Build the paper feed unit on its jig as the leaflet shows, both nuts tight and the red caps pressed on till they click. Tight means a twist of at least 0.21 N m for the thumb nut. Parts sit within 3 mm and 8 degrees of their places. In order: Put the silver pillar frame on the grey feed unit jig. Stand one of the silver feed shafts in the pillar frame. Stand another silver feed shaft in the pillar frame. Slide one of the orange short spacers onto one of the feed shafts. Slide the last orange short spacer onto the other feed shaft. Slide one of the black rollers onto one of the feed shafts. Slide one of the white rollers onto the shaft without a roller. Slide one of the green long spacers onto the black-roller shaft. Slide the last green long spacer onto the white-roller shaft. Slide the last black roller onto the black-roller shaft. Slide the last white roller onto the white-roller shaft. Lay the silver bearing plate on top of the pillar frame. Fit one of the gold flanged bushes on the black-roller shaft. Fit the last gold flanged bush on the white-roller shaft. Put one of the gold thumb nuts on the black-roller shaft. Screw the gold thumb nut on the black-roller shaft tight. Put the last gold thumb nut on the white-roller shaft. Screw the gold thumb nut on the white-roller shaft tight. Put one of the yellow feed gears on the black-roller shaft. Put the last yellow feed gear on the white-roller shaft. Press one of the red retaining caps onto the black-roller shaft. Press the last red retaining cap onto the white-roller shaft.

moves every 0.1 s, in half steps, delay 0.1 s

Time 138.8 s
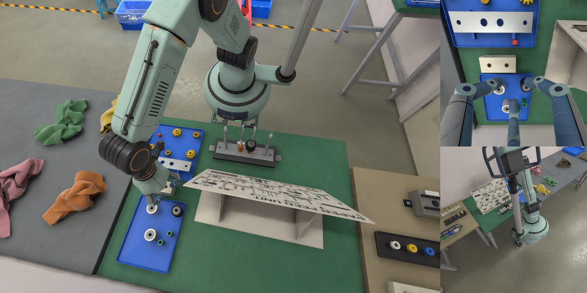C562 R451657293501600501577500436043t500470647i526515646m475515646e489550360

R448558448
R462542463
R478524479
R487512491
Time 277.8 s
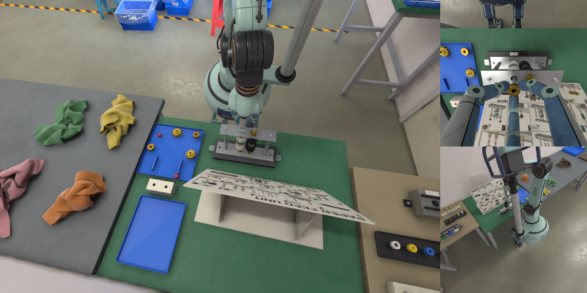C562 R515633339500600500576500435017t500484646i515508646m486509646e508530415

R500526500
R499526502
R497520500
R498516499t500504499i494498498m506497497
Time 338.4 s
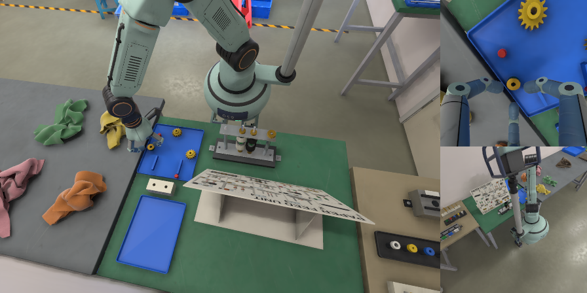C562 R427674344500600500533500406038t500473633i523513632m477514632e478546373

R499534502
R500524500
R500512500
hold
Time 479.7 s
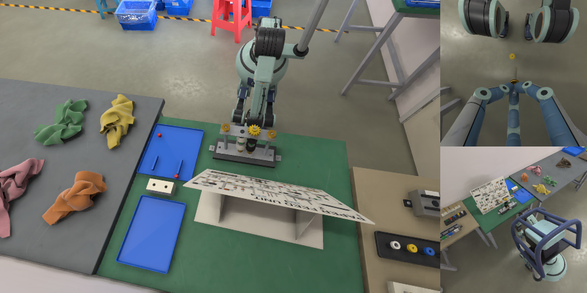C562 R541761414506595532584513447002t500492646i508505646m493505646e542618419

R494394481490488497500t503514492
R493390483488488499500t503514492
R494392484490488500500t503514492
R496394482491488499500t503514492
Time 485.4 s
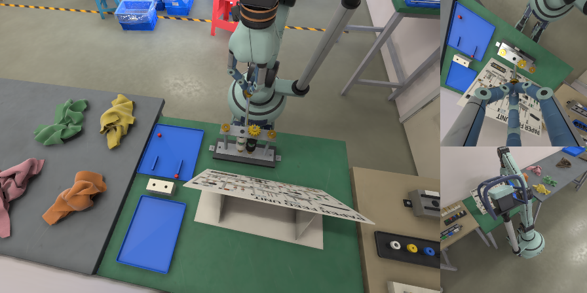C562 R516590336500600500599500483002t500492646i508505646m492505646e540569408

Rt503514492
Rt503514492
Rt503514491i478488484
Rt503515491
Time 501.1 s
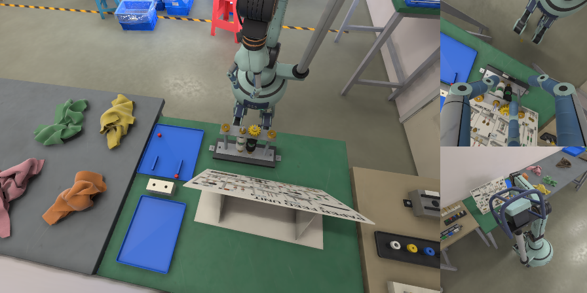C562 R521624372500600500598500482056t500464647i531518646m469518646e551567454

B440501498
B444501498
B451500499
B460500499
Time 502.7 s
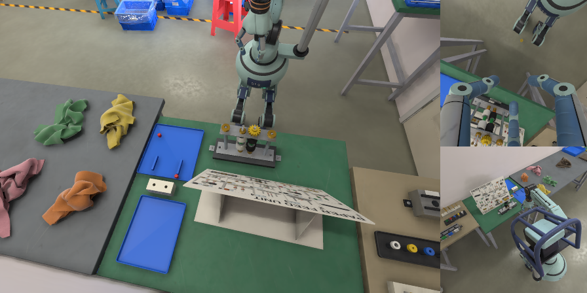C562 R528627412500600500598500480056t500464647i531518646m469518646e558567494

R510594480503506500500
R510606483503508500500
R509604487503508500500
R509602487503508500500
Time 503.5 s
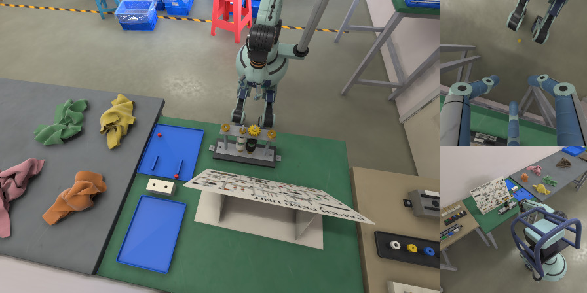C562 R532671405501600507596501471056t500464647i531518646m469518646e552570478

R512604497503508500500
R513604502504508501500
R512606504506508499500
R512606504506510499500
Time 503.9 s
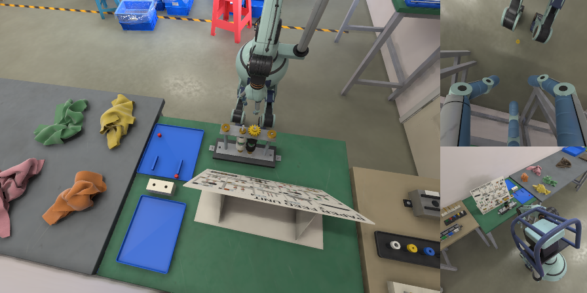C562 R535694405502599511594502465056t500464647i531518646m469518646e549575465

R511606505504510501500
R509604509506508502500
R507600510507508500500
R506600509506510499500
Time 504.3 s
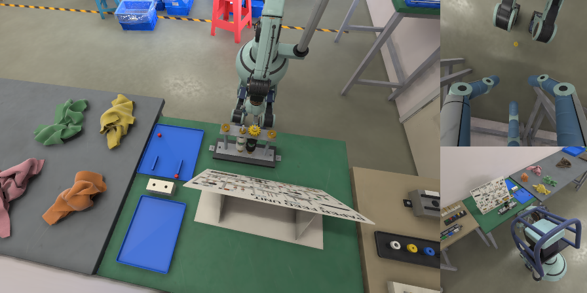C562 R537717407503599516591504459056t500464647i531518646m469518646e546584449

R503602510504512501500
R503602510504510501500
R506604512504510501500
R508606516503512502500
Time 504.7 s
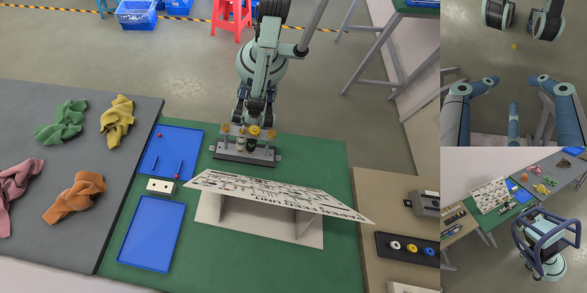C562 R538740409504598521587506452056t500464647i531518646m469518646e543598433

R509604519503512502500
R508604523503510502500
R505604523500510503500
R504602522498510503500
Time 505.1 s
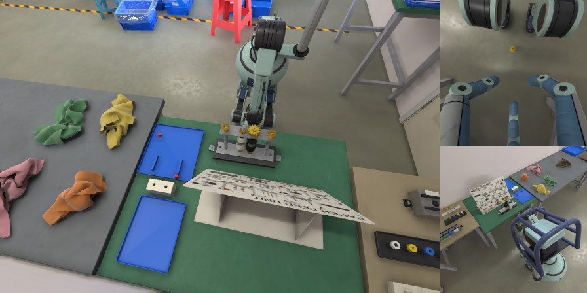C562 R540763414504597524583510445056t500464647i531518646m469518646e541616421

R502602521495510504500
R499604522493508503500
R498604523490508503500
R498604523488506503500
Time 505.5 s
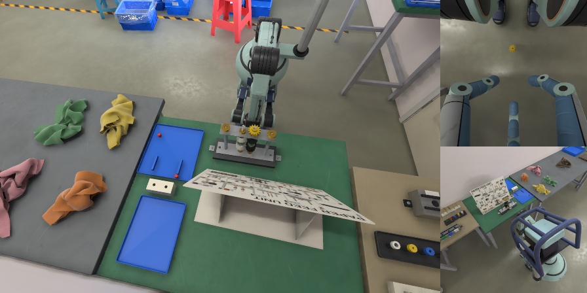C562 R540786418504598520579510439056t500464647i531518646m469518646e539636413

R499600526485504504500
R499600529483504503500
R499598532483502503500
R504596535485502504500
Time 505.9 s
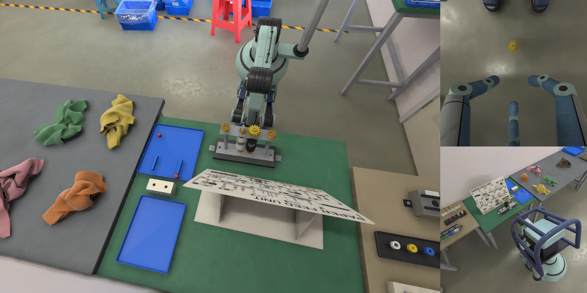C562 R540809424502599510576505436056t500464647i531518646m469518646e537657409

R508594540488502503500
R510588541489500502500
R508578537492500501500
R505556528494500501500
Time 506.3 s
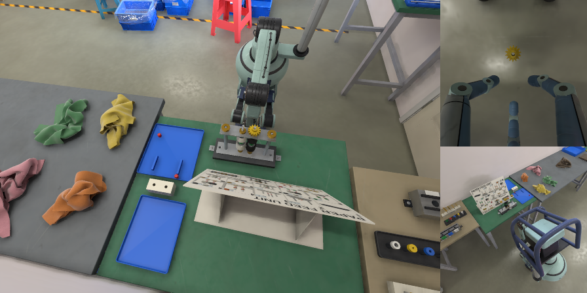C562 R541829432500600502576501435056t500464647i531518646m469518646e537679411

R501534516
R499518509
R499508504
hold
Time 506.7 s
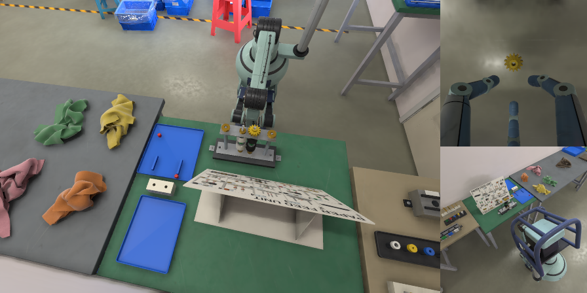C562 R541836435500600500576500435056t500464647i531518646m469518646e537689414

hold
R500500500
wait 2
R502512511500508500500
R505524521500516500500
R506524526500518500500
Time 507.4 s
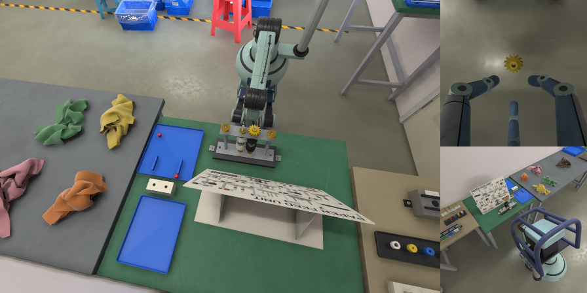C562 R542837436500600500574500433056t500464647i531518646m469518646e538690414

R506518526500518500500
R504516525500516500500t500504499i496497499m504497499
R504518525500512500500t500502500i498499500m501499500
R503518517t500503499i496498499m504498499
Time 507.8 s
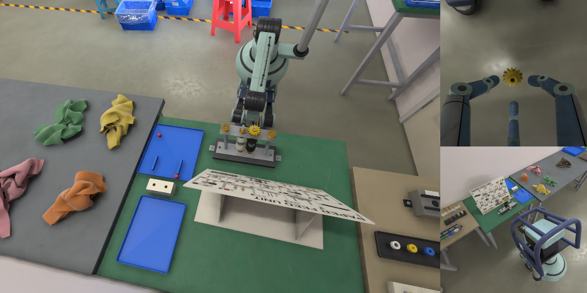C562 R543842442500600500565500424055t500464647i531518646m470518646e538696416

R501518508t500499501i501501501m499500501
R499516502t500500501i500500501
R500512500t500500501i501500501
R500506500
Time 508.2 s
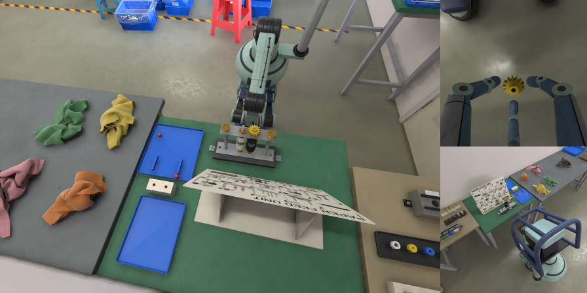C562 R543845444500600500563500422052t500466647i529517646m471517646e538700418

R500502500
hold
Rt500506500i495497500m505498500
hold
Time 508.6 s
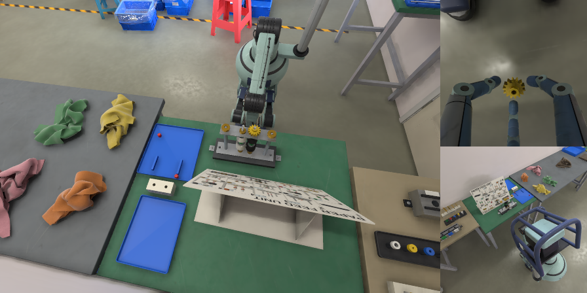C562 R543846444500600500563500422052t500467647i529517647m470517647e538701418

Rt500506500m505497500
Rt500506500i495497500m505497500
Rt500506500i495497500m505497500
Rt500506500i495497500m505497500
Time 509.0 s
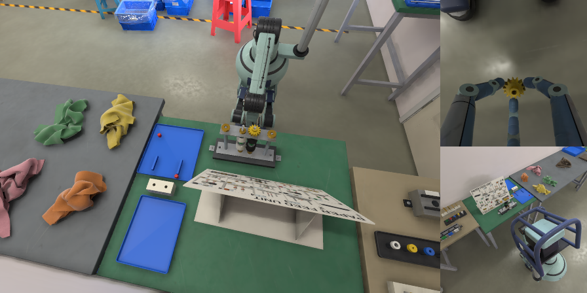C562 R543846444500600500563500422037t500474647i524513647m476514647e538701418

Rt500503499i498499499m502499499
Rt500506497i494496497m507496497
Rt500509496i489494495m511494495
Rt500510496i488493495m512493495
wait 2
R500498500t500508497i491494496m510493496
R500494500t500505498i495497498m505496498
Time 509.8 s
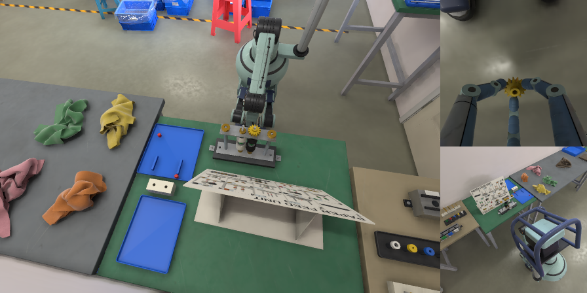C562 R543846444500600500563500422031t500477647i520512646m479513646e538701418

R500490497
R499486494t500502499i494497497m506497497
R498480486t500503499i493497497m507497497
R496476475t500504498i492496496m508496496
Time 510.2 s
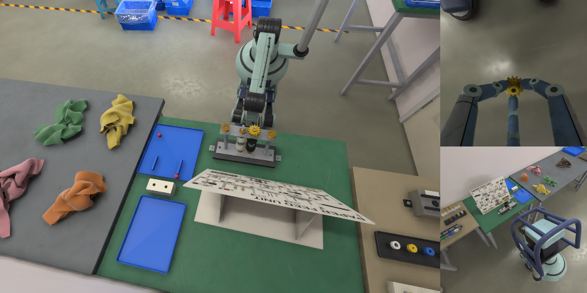C562 R543844444500600500563500422026t500481645i520510646m480510646e538698417

R494474467t500505498i491496496
R494474464
R494474467
R496476475
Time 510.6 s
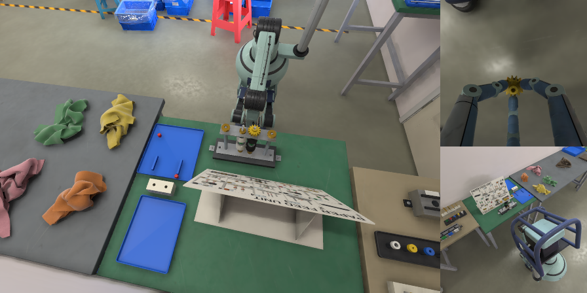C562 R542838437500600500563500422026t500480645i519510645m481510645e538692415

R498484486
hold
hold
hold
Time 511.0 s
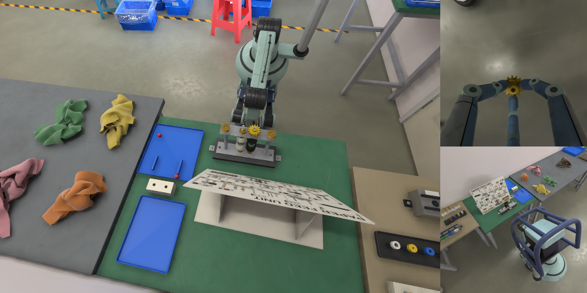C562 R541835434500600500563500422026t500480645i519510645m481510645e538688413

hold
R494506484
R491514464
R490526449
R489538440
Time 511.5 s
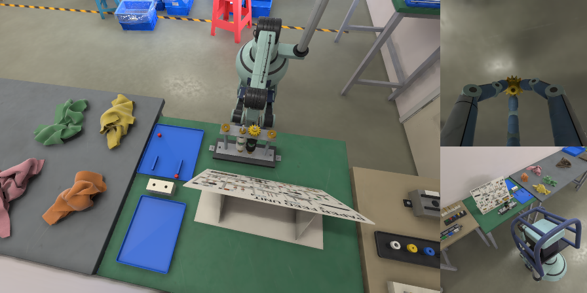C562 R540837429500600500563500422026t500480645i519510645m481510645e537688414

R489550440
R492560445
R494568454
R491568464
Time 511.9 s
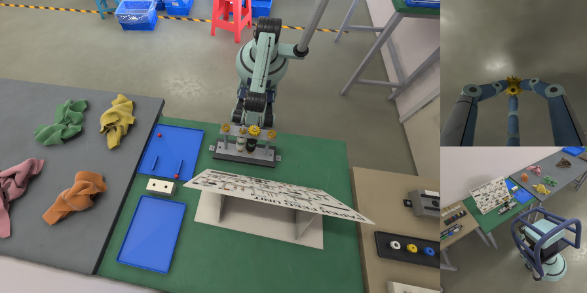C562 R538849416500600501563500422026t500480645i519510645m481510645e539697417

R493562475
R496556485
R499550492
R500540497
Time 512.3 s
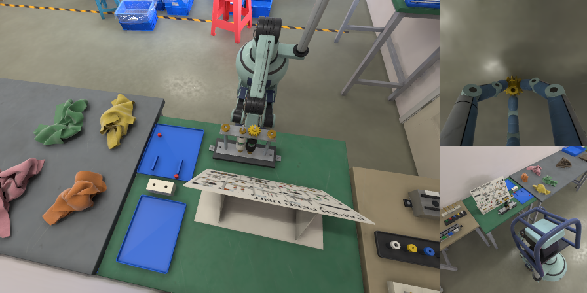C562 R537862412500600501563501422026t500480645i519510645m481510645e540712424

R498528499
R497516500
R498508499
hold
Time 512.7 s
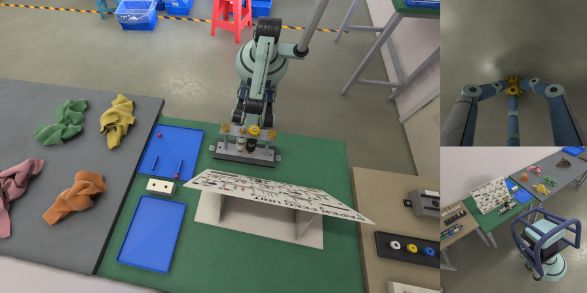C562 R537868411500600500563500422026t500480646i519511645m480510645e541720430

Rt500504498i493496497m507497497
Rt500498499i499500499m501500499
R501502498t500489501i507504501m493505501
Rt500485501i511507501m489507501
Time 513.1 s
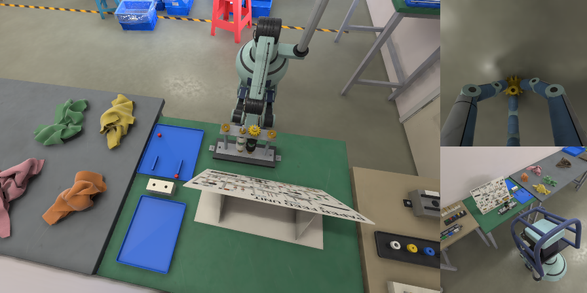C562 R537868411500600500563500422027t500479645i519511645m480510645e541720430

Rt500485502i511507502m489507502
Rt500488501i507504501m494504501
Rt500496500
Rt500501500
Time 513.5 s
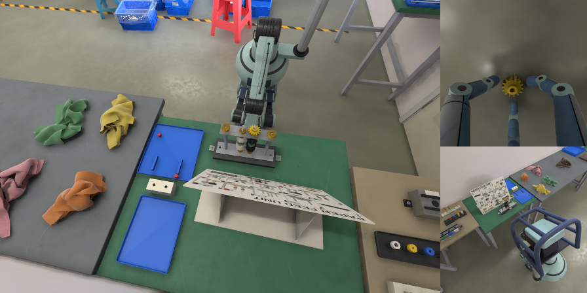C562 R537868411500600500563500422054t500463647i529517647m470517647e541721430

hold
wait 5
R499504502
R499508504
R499510504
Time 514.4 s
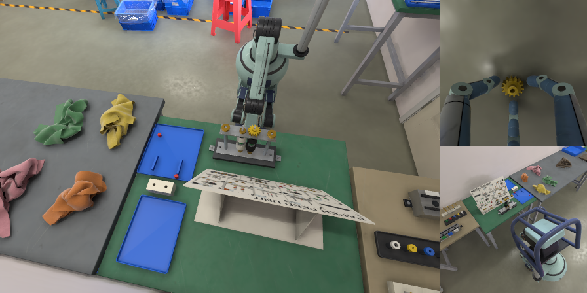C562 R537869411500600500563500422053t500465646i530517647m470517647e541721431

R499510504
hold
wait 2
Rt500505500i496497500m504497500
hold
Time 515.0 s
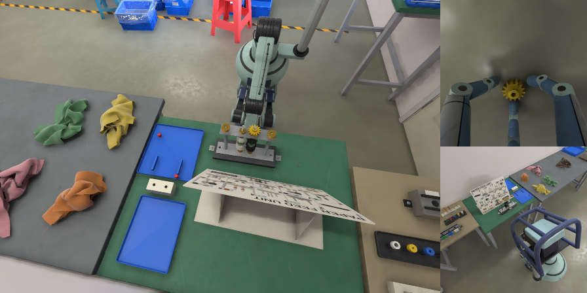C562 R537870412500600500563500422053t500465646i530517647m470517647e541723432

Ri495497500
Rt500505500i495498500m504498500
Ri495498500m504498500
R498502499t500505500i495497500m504498500
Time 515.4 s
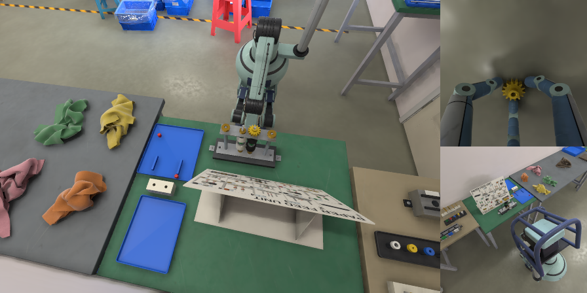C562 R537870412500600500563500422044t500470646i526515647m474515647e541723432

Rt500505500i495497500m504498500
Rt500502500i495497500m502499500
Rt500499500i494497500m500500499
Rt500503499i495498498m504498498
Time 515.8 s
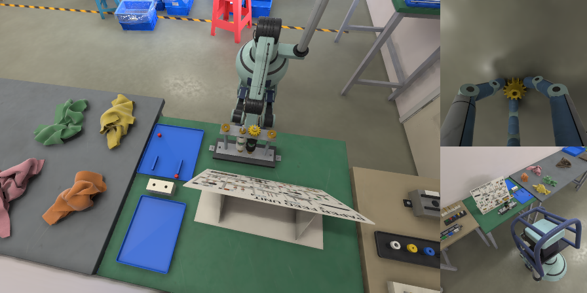C562 R537870412500600500563500422037t500475647i525514647m477514647e541723432

Rt500507498i491496497m508495497
Rt500510496i487493494m512493495
hold
R497500500m512493496
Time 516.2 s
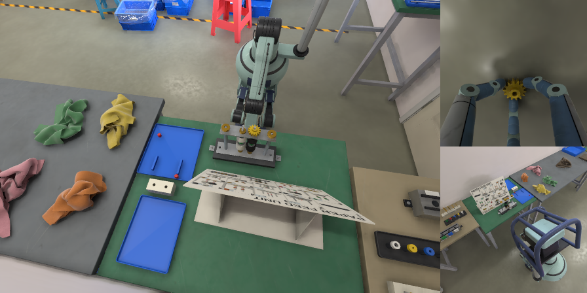C562 R537870412500600500563500422035t500476646i523513647m478513646e541723432

R497496500t500508497
R498488499
R500482500m512493495
R502472501
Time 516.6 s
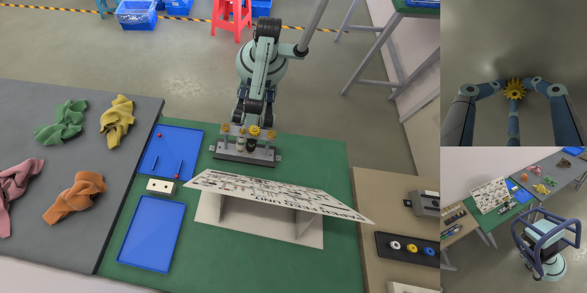C562 R536869412500600500563500422034t500476646i523513646m478513647e541722431

R502460501
R500456500
R498458499
R497470500
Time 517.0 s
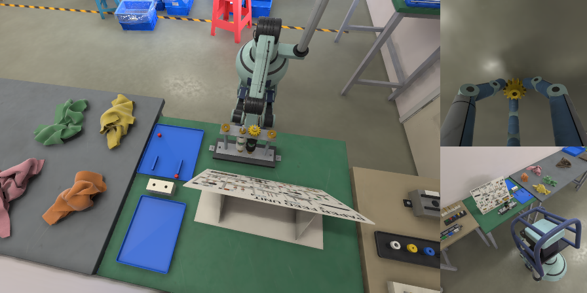C562 R536861412500600500563500422034t500476646i523513646m478513647e540713425

R499486502
hold
hold
hold
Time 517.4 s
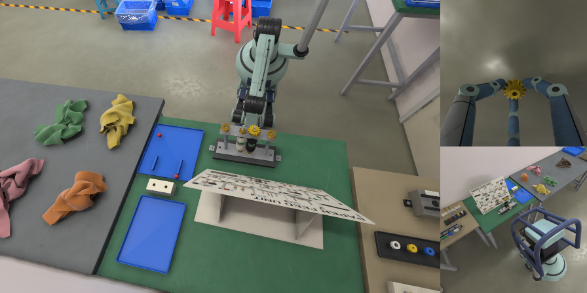C562 R536857412500600500563500422034t500476646i523513646m478513647e539708422

hold
R503484502507500497500
R504464505515500496500
R501440506521498495500
R500418507523496495500
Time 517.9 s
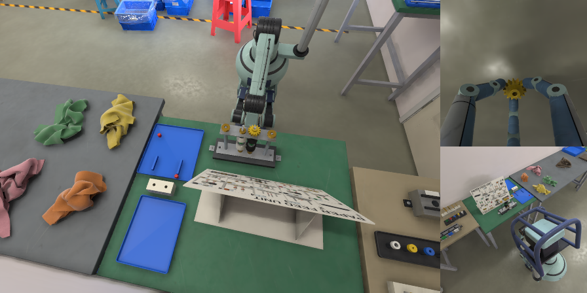C562 R537852413502600507563505423034t500476646i523513646m478513647e539705420

R503402507523496495500
R504396508522494496500
R505394506520492497500
R508392503516492494500
